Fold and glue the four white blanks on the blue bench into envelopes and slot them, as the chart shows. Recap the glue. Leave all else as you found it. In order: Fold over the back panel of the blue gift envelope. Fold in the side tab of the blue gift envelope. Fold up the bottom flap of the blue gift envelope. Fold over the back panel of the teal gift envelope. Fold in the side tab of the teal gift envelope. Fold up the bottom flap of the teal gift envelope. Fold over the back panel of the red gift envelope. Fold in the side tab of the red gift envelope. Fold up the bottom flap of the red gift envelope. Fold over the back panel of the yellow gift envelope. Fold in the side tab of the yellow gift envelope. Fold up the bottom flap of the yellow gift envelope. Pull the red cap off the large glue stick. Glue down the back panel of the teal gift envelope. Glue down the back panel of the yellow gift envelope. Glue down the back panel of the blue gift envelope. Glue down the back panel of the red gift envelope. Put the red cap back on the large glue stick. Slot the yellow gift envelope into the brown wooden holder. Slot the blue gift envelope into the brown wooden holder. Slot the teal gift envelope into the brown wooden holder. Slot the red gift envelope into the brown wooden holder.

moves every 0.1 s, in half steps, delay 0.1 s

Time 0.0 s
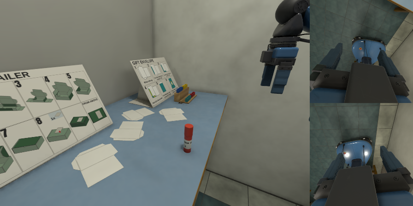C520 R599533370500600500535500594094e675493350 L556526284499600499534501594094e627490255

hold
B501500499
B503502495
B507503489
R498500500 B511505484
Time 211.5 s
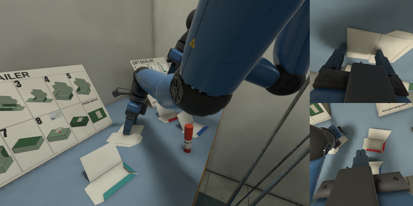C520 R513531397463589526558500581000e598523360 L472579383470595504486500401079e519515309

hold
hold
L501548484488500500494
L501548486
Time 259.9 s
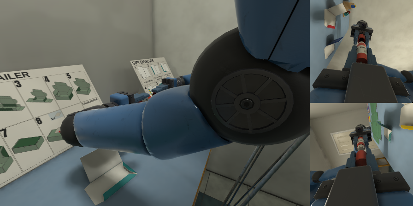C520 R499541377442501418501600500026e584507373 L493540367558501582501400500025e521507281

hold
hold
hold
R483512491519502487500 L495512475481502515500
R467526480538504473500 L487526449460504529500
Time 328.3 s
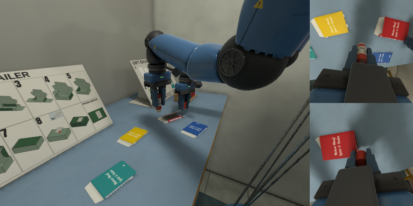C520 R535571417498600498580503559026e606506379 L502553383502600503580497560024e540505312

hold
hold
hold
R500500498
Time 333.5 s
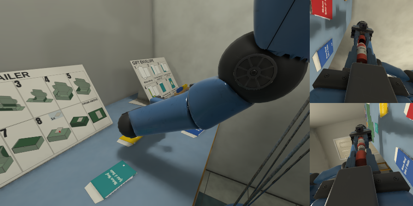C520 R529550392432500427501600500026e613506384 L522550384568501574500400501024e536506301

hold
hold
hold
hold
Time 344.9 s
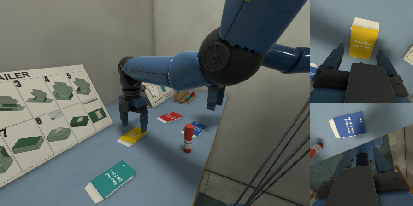C520 R558553380500600500569500573060e636508366 L479576372501600499415501552085e531502314

L498522500
L500510498
hold
hold
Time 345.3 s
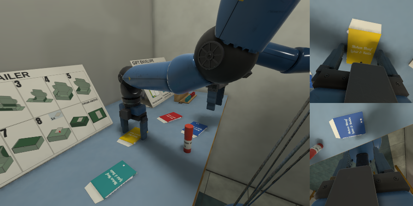C520 R558553380500600500569500573060e636508366 L478580372500600500415500552085e530502314

hold
L500502500500500500480
hold
hold
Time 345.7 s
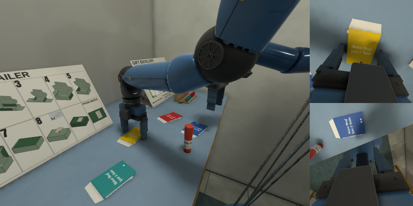C520 R558553380500600500569500573060e636508366 L478580372500600500415501552085e530502314

hold
hold
hold
hold
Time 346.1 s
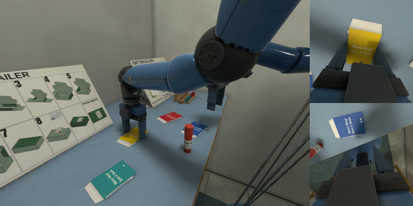C520 R558553380500600500569500573060e636508366 L478580372500600499415501552069e530502314

L500502500500500500495
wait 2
R499490536487512514466 L505478505500510502500
R499478571472524529500 L512454510500522502500
R500474586468530539500 L519458518497536504500
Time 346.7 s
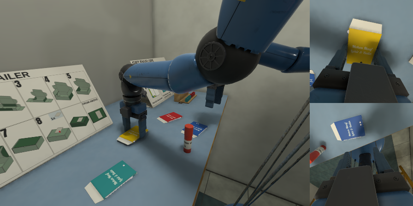C520 R558551388489599490574515565060e637508363 L480575373499600500419500559069e532503313

R499476589470530541500 L524476525495548505500
R499474593472530541500 L525486527495556507500
R498472595473530544500 L527488528495558507500
R498470597477532547500 L527490528495558507500
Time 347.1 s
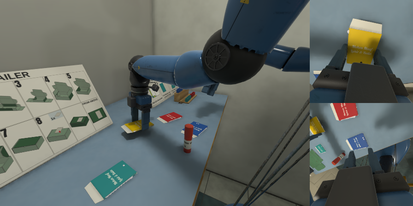C520 R558545408454585475575552540026e633508359 L485571379493600497449499586069e534503315

R497468599479532547500 L527490530497558507500
R497466603482530550500 L527488532499558508500
R499466604484530550500 L527486532499558506500
R500476573489522535500 L527486532501558506500
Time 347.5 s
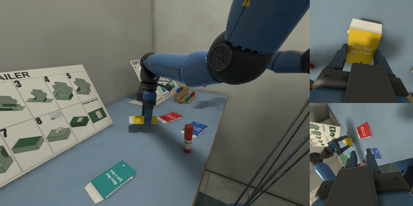C520 R557538430421558478556582515026e627508366 L491568386487599499492499600069e537503316

R500490531497510514500 L527488532502558509500
L527486530502558509500
L527486530503558507500
L527486532505558507500
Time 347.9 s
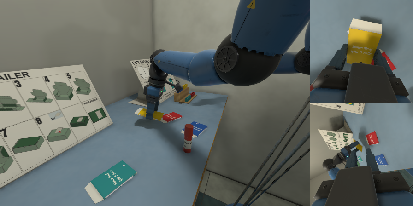C520 R557537434417552481551585511026e626508367 L497565393483598508536499593069e541504315

L527486532505558507500
L529486532505558507500
L529486532505558507500
L531486532505558507500
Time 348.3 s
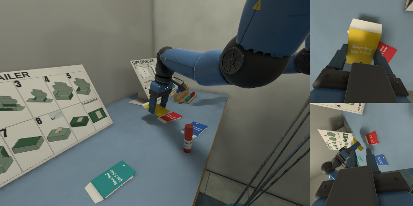C520 R557537434417553481551585511026e627508367 L503562400483597519573499568069e543504314

L533486531505558505500
L533486531508558501500
L532486533510558502500
L532486533510558502500
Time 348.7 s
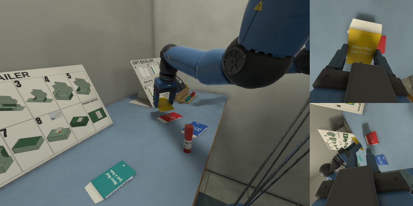C520 R557537434417553481551585511026e627508367 L510560406490595529594499535069e543504314

L533486531508558500500
L535488531508560500500
L535488531508560500500
L535486529508558500500
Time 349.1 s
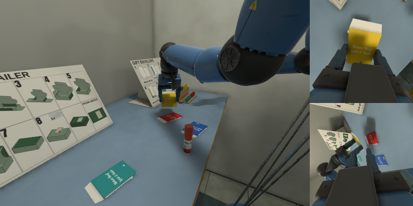C520 R557537434417553481551585511026e627508367 L518557414507593537599499485069e542503318

L533486529508558500500
L535486529509558498500
L536484527509558496500
L536486525507558495500
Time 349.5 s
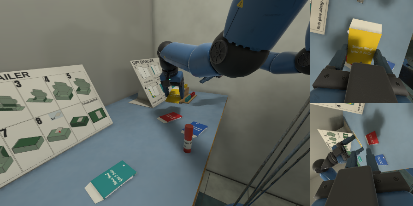C520 R557537434417553481551585511026e627508367 L526554420525590536583499444069e539500325

L534486525505560495500
L534486525505560493500
L534486523505558493500
L535486521505558493500
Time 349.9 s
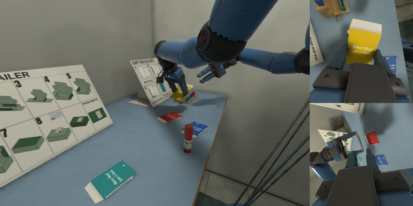C520 R557537434417553481551585511026e627508367 L534551426543587524550499413069e536493337

L532486522505558493500
L521488516505540497500
L509494506502516498500
hold
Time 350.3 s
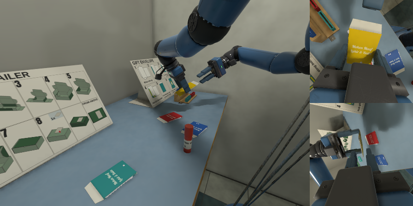C520 R557537434417553481551585511026e627508367 L539549429551585512522501402069e533485347

hold
hold
hold
hold
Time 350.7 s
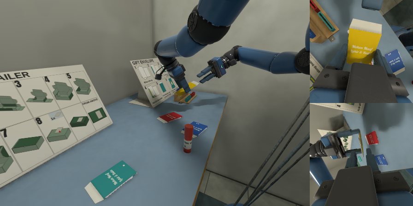C520 R557537434417553481551585511026e627508367 L539549429552585513522501402069e533485347

hold
L498500500
hold
L500500500500500502500
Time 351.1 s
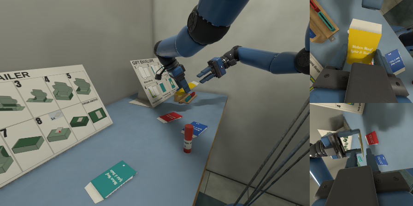C520 R557537434417553481551585511026e627508367 L539549429551585512522501402069e533485347

hold
R496502499
R485510495 L500498500
R471516492
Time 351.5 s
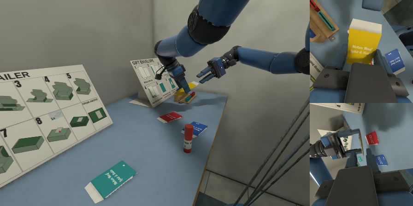C520 R556538434417553481551585511026e627508367 L539549429551585512522501402069e533485347

R467520492
R471518492
R484508497
R496502499
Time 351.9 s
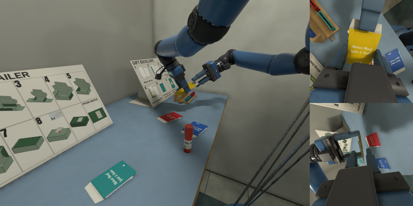C520 R550542432417553481552585511026e626508368 L539549429551585512522501402069e533485347

hold
hold
R500498498498500500474
hold
hold
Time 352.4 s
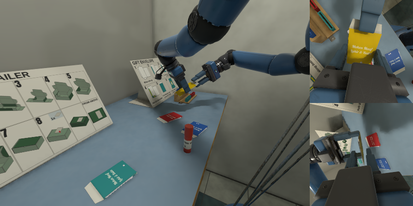C520 R550542432417553481552585511026e626508368 L539549429551585512522501402069e533485347

hold
hold
hold
L500500500500500500504
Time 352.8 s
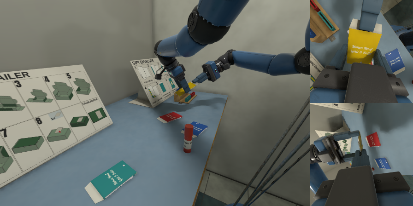C520 R550542432417553481552585511000e626508368 L539549429551585512522501402070e533485347

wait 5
L500500500500500500516
hold
hold
hold
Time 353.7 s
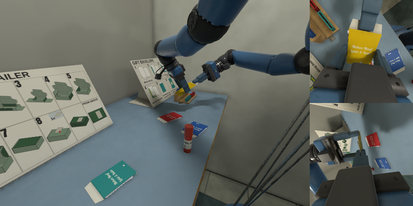C520 R550542432417553481552585511000e626508368 L539549429551585512522500402079e533484348

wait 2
R500500500
hold
L496490497
L479462494
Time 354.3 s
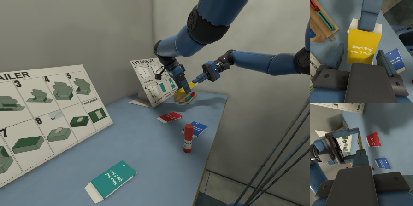C520 R550542432417553481552585511000e626508368 L539549429551585512522500402085e533485347

L469448492
L479466494
hold
hold
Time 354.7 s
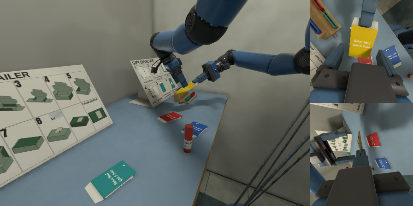C520 R550542432417553481552585511000e626508368 L534541428551585512522501402085e532485346

hold
hold
R498488542503516496500 L501506492497474504500
R494476586504532491500 L503512484495448505500
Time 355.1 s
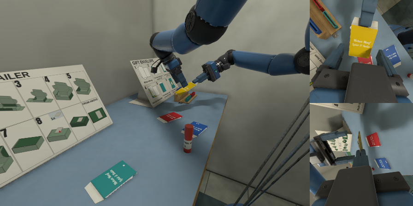C520 R550542432417553481552585511000e626508368 L534541428551585512522501402085e532485346

R493470600503538484500 L506516479495440507500
R491470600504538476500 L504516478495438507500
R493470600504538470500 L502518478495438507500
R498472597502536466500 L502518480495440507500
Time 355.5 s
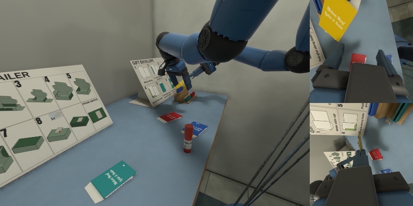C520 R549535455424565507565576496000e622508379 L535545423535589529565499424085e540498329

R501476592500534459500 L502516480493440505500
R502480584498532455500 L500514478493440503500
R503482578495530452500 L499516475491440502500
R504484574493528452500 L501516474491438502500
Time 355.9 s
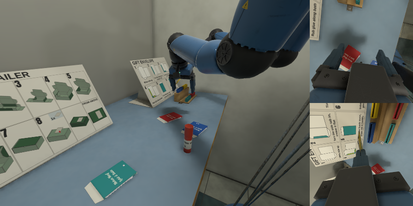C520 R549531473447582521580557479000e614505391 L535548419519591537590499456085e544502321

R505482568491526451500 L501516474490438500500
R508480563487526451500 L503514474490440500500
R507478558485524452500 L503514474490440500500
R506478552484522454500 L503516472490438500500
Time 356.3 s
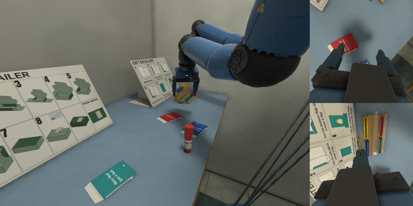C520 R551526490490598519588518456000e595489415 L535551413499594533600499507085e549505314

R504484531491512472500 L503516472492438499500
R502492509498504491500 L503514472493440497500
L506512471493440495500
L508512471493440495500
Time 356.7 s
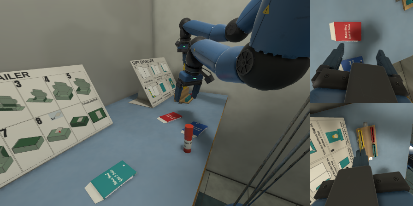C520 R551523495508599513586500448000e590481422 L535555407487596524586499552085e550505313

L508516469493440495500
L508516471495440493500
L507516473496438491500
L508514471496438491500
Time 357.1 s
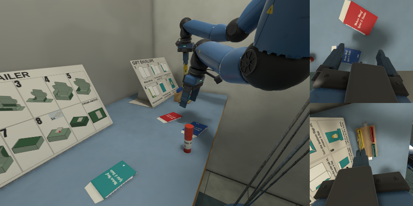C520 R551523495508599513586500449000e590481422 L537558400483598512553498585085e551505313

L510512471496440491500
L510514471496440491500
L510514471498440491500
L510514471500440492500
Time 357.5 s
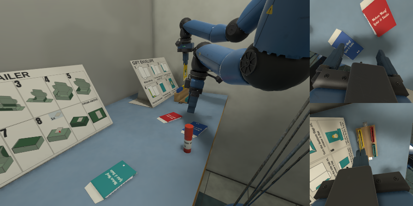C520 R551523495508599514586500449000e590481422 L539562394487599502509499600085e551506312

L511514474500438490500
L511514476502438490500
L509514475503440493500
L509514475503440493500
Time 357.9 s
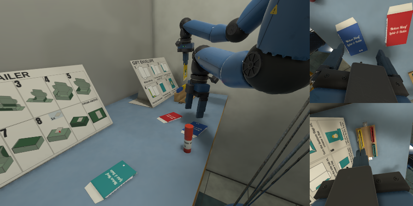C520 R551524495508599513586500449000e590481422 L541565388494600498463499593085e551506308

L511514476504440491500
L508512477503444493500
L505506485503464496500
hold
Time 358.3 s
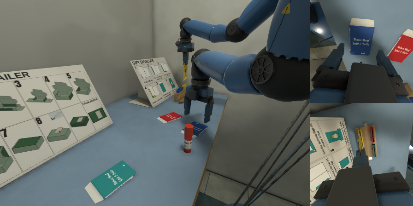C520 R551523495508599513586500449000e590481422 L543568383500600499428500569085e551507303

hold
hold
R500514502
R500526502500498498500 L500500500
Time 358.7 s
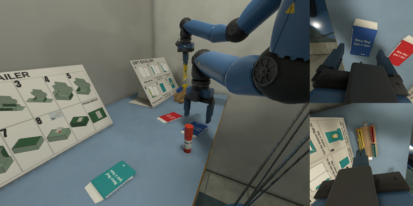C520 R551523495508599513586500449000e590481422 L543568383500600500426500568085e551507303

R500532502
R500528502500498500500
R500518500
hold
